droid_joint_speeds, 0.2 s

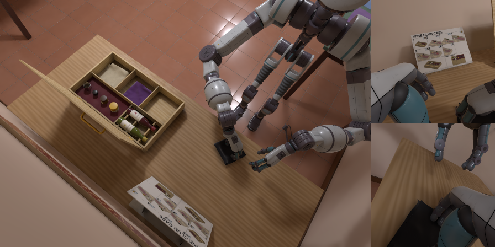R joints 72 27 -56 88 64 -63 -18, 757 16 842, 1 1 -100, 44 90 1, 58, tips 20 19 153, 30 97 155, 6 97 154. L joints 62 47 -43 109 44 -55 54, 771 150 965, 15 -43 -89, -99 2 -17, 69, tips 22 -13 153, 30 -103 155, 6 -103 155. Torso joints 482. Base. Camera 1333 -40 2197, -37 -17 -91, -58 81 8

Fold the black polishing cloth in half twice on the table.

[0.03, -0.01, -0.01, -0.06, 0.31, -0.09, -0.50, 0.50, 0.005, 0.000, 0.005, 0.000, 0.000, 0.000, 0.000, 0.000, 0.000, 0.00, 0.00, 0.00, 0.00, 0.00, 0.00, 0.00, 0.42, 0.000, 0.000, 0.000, 0.000, 0.000, 0.000, 0.000, 0.000, 0.000, 0.000, 0.000, 0.000, 0.00]
